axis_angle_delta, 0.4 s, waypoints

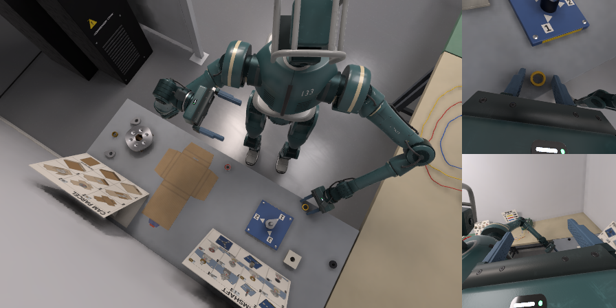R 333 -149 596, 15 99 -7, 99 -15 -3, 110. L 432 224 17, 44 -54 -72, -78 -63 0, 53. Base. Camera 619 -20 1304, -25 -13 -96, -28 96 -5

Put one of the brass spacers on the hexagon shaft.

right position: 0.0 0.0 0.0
left gripper: 1.1
base: 0.0 0.0 0.0
